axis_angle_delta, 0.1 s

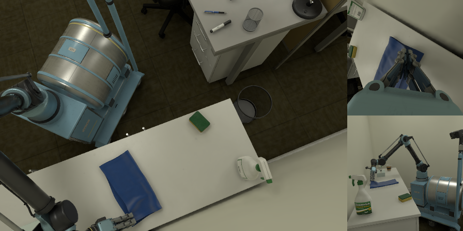R 550 725 57, -43 56 -71, 74 -23 -63, 2. Camera 276 811 1099, -22 -9 -97, -40 92 0

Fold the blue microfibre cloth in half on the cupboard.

position: 0.8 0.0 -0.7; rotation: -0.22 0.93 -0.29 0.2; gripper: 0.2
